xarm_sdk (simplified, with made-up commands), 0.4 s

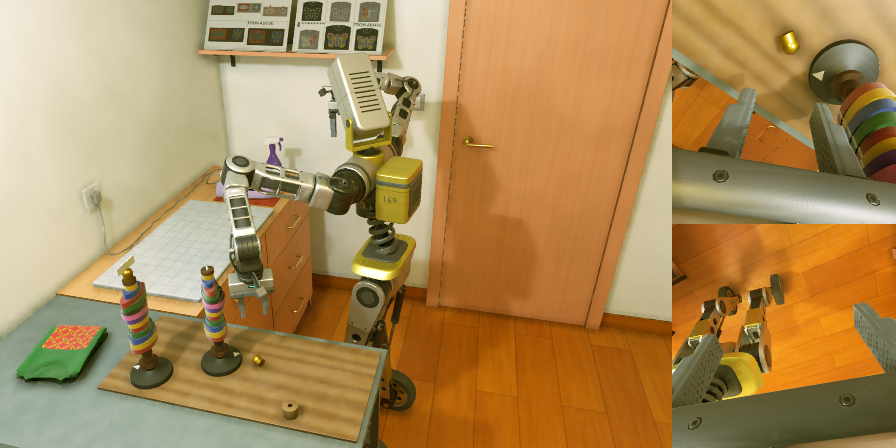R 273 -297 1256, 0 0 -100, 0 -100 0, 110. L 140 575 1034, 7 -9 -99, 80 60 0, 47. Base. Camera -535 1504 1894, 37 -80 -47, -91 -41 -2
right.set_servo_cartesian([272.6, -297.5, 1255.8, -179.9, 0.0, -0.1])
right.set_gripper_position(850)
left.set_servo_cartesian([139.8, 575.0, 1034.5, 179.9, 6.5, 127.0])
left.set_gripper_position(361)
base.move(0.0, 0.0, 0.0)

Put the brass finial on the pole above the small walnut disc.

right.set_servo_cartesian([272.6, -297.4, 1255.8, -180.0, 0.0, -0.1])
left.set_servo_cartesian([136.3, 578.4, 938.3, 179.8, 9.7, 157.7])
